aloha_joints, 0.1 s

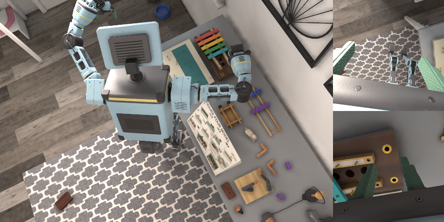R joints 93 92 -85 103 -93 78 70, 367 -554 121, 0 0 -100, -85 -52 0, 42. L joints 127 39 -78 75 97 -115 39, 544 286 408, 0 0 -100, 0 -100 0, 110. Torso joints 459. Base. Camera -532 -401 1926, 29 15 -95, 9 -99 -12
[2.212, 0.677, -1.358, 1.305, 1.700, -2.005, 0.681, 1.00, 1.623, 1.599, -1.484, 1.801, -1.616, 1.360, 1.229, 0.39, 0.459, 0.000, 0.000, 0.000]

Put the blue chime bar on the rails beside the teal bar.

[2.212, 0.676, -1.359, 1.304, 1.699, -2.005, 0.681, 1.00, 1.590, 1.718, -1.493, 1.796, -1.584, 1.315, 1.103, 0.42, 0.459, 0.000, 0.000, 0.000]
